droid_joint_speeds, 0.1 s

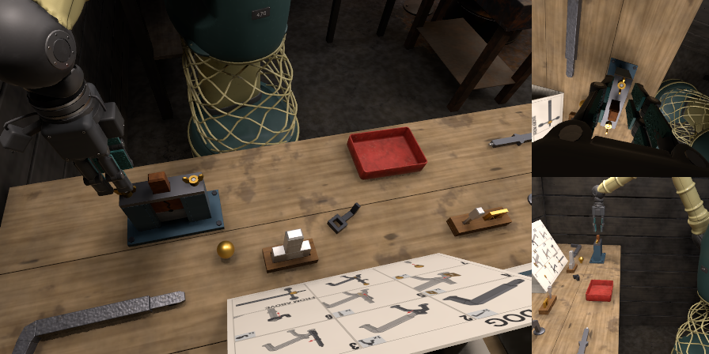R joints 150 -3 -35 96 22 -62 63, 697 -491 191, 1 0 -100, -97 24 -1, 32. Torso joints 430. Base. Camera 1058 -406 629, -48 25 -84, 43 90 1

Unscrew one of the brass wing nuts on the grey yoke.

[-0.04, 0.02, 0.02, 0.09, 0.03, 0.14, -0.03, 0.71, 0.000, 0.000, 0.000, 0.00]
